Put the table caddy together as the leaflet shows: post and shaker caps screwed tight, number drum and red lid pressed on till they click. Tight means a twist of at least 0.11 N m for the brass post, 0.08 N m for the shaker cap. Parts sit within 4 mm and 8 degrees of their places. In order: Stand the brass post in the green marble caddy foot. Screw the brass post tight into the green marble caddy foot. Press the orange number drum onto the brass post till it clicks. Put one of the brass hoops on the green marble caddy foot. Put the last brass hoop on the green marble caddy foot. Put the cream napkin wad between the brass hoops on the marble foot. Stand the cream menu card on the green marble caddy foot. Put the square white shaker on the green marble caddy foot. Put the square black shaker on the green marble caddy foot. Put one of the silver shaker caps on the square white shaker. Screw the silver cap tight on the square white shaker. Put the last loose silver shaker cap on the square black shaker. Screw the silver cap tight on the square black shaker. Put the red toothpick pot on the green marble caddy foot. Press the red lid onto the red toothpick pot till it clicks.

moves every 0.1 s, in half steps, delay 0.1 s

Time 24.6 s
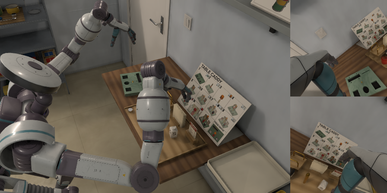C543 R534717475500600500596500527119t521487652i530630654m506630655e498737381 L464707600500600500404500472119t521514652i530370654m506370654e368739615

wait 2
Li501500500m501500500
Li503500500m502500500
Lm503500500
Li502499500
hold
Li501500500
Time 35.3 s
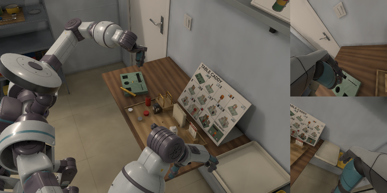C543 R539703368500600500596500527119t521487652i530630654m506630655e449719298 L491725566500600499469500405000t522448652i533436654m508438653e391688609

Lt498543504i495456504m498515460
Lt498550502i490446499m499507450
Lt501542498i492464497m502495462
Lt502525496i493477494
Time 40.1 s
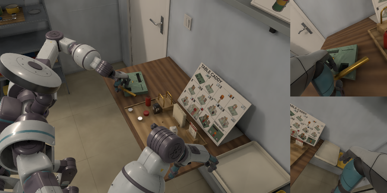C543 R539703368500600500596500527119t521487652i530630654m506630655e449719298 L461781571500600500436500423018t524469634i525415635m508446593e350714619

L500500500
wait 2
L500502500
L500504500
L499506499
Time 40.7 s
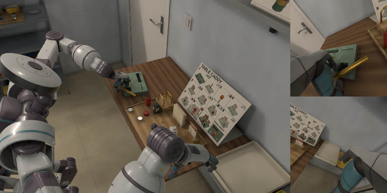C543 R539703368500600500596500527119t521487652i530630654m506630655e449719298 L461781572500600500436500423018t524469634i525415635m508446593e350715619

L499506499
L500500500i500500501
hold
L500500500
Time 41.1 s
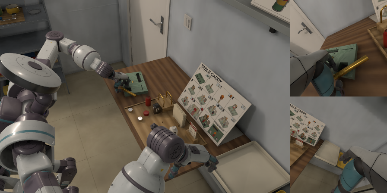C543 R539703368500600500596500527119t521487652i530630654m506630655e449719298 L461781571500600500436500423019t524469634i525415635m508446593e350715619

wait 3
Lt500498499i500502500
Lt500495499i500505500
Lt500495500
Li501505500
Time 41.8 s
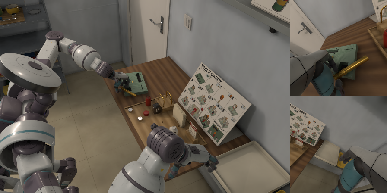C543 R539703368500600500596500527119t521487652i530630654m506630655e449719298 L461781572500600500436500423013t524465633i526418635m508446593e350715619

L499502499i501505500
Lt500499500i501505500
Lt500498500i500504501
Lt500497500i500504501
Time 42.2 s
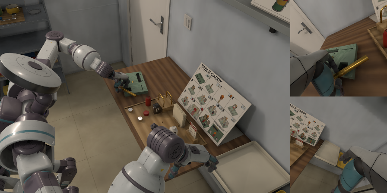C543 R539703368500600500596500527119t521487652i530630654m506630655e449719298 L461781571500600500436500423008t524463633i527424635m508446593e349715619

Lt500497500i500504501
Lt500496500i501505500
Lt500500499i500501499
Lt500498498i500502498m500500498
Lt501496497i501504497m500501496
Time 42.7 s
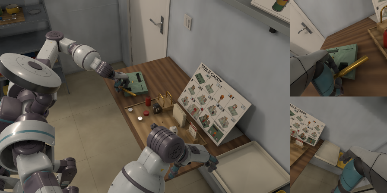C543 R539703368500600500596500527119t521487652i530630654m506630655e449719298 L461781571500600500436500423005t524461633i527426635m508446593e349715619

Li501504498
Li501505499m500500496
Lt500496499m500500496
Lm500500496
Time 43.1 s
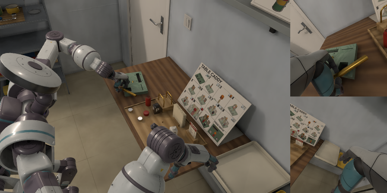C543 R539703368500600500596500527119t521487652i530630654m506630655e449719298 L461782571500600500436500423004t525460632i527427635m509446587e349715619

L500500500m500500496
L501496499
L501490499m500500496
L501486499
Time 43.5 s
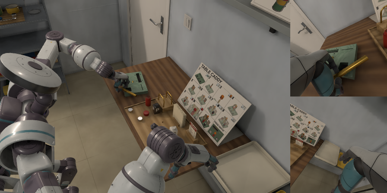C543 R539703368500600500596500527119t521487652i530630654m506630655e449719298 L461781571500600500436500423004t524460633i527427635m509446583e350715619

L500482497m500499497
L500474497
L503468497
L507462496m500499499
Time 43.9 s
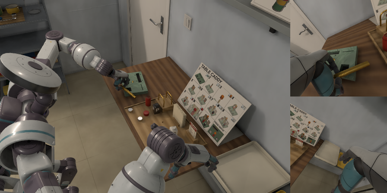C543 R539703368500600500596500527119t521487652i530630654m506630655e449719298 L461776571500600500436500423004t524460633i527427635m509445580e350714619

L510460493
L511460491
L514460491t501495499i501505498
L517462489
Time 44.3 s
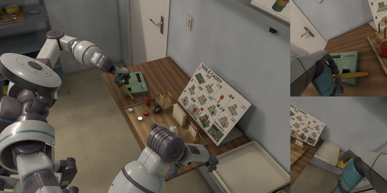C543 R539703368500600500596500527119t521487652i530630654m506630655e449719298 L464767569500600500436500423004t524460633i527428635m509444579e353712619

L518464484
L521466481e534480500
L524468481e537478497
L525470480e538482495
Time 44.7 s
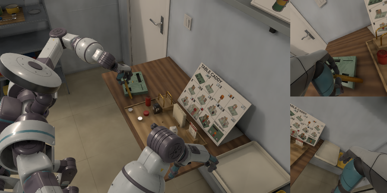C543 R539703368500600500596500527119t521487652i530630654m506630655e449718298 L468760565500600500436500423004t525460634i527428636m509444579e360708618

L525476477e542486494
L525478477e544486492
L527478476e541480492
L528480474e541480492
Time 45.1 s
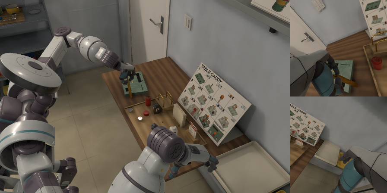C543 R539703368500600500596500527119t521487652i530630654m506630655e449719298 L474755560500600500436500423004t525460634i527428636m509444579e369704617

L527482476e542488491
L518476487e525490494
L507468499
L501460501
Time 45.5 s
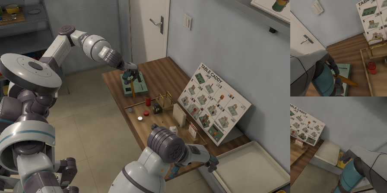C543 R540704368500600500596500527119t521487652i530630654m506630655e449719298 L478750557500600500436500423004t525460634i527428636m509444579e375702615

L500458500
L501462501
L501470501
L500482500
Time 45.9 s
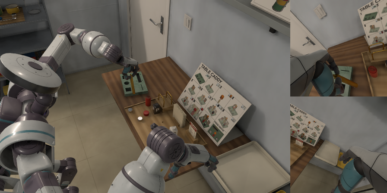C543 R539703368500600500596500527119t521487652i530630654m506630655e449719298 L478743558500600500436500423004t525460634i527428636m509444579e375700615

hold
hold
hold
L513492498503500503500
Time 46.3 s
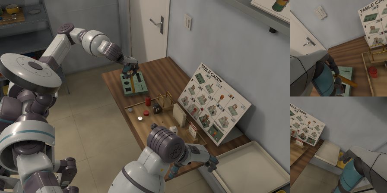C543 R539703368500600500596500527119t521487652i530630654m506630655e449719298 L478742558500600500436500423004t525460634i527428636m509444579e376699615

L527490495507500504500
L542500494513500507500e561478481
L551520491517500511500e578482475
L551534488521500512500e585486471
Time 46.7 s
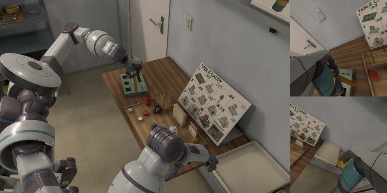C543 R539703368500600500596500527119t521487652i530630654m506630655e449718298 L486743557495600508436503423004t525460634i527428636m509444579e388696611

L542544488521500512500e580494469
L528542491517500508500e559502477
L515538493511500506500e535504487
L503524497
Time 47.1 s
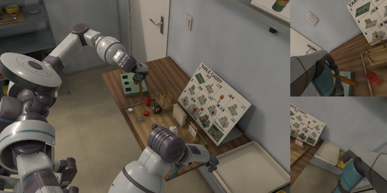C543 R539703368500600500596500527119t521487652i530630654m506630655e449718298 L492752555487597520436507424004t525460634i527428636m509444579e401696606

hold
hold
hold
hold
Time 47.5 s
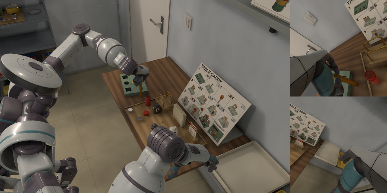C543 R539703368500600500596500527119t521487652i530630654m506630655e450719298 L492753555487597521436508424004t525460634i527428636m509444579e401696606

L500504497503500503500
L500508497504500504500
L500510497
L500510500
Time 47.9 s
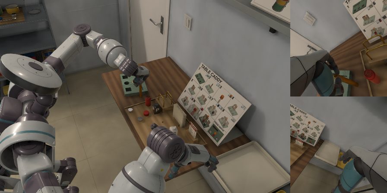C543 R539703368500600500596500527119t521487652i530630654m506630655e450719298 L492754555485596523435508424004t525460634i527428636m509444579e402696606

L499510499
L499510499
L499510499
L500510500
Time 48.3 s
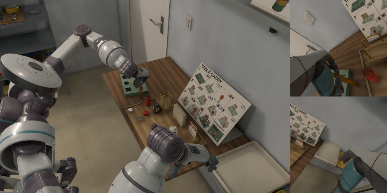C543 R539703368500600500596500527119t521487652i530630654m506630655e450719298 L492757555485596523435508424004t525460634i527428636m509444579e403698606

L500510500
L500508500
L500498500
hold
hold
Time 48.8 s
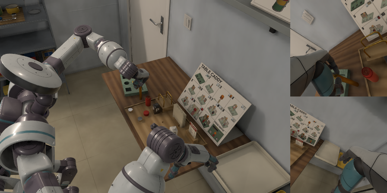C543 R539703368500600500596500527119t521487652i530630654m506630655e450719298 L492758555485596523435508424004t525460634i527428636m509444579e403698606

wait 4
Lt500498499i500502499
Lt500501500i500499500
hold
Lt500501500i500499500
L501500499t500501500i500499500
L500500497t500502500i500498500
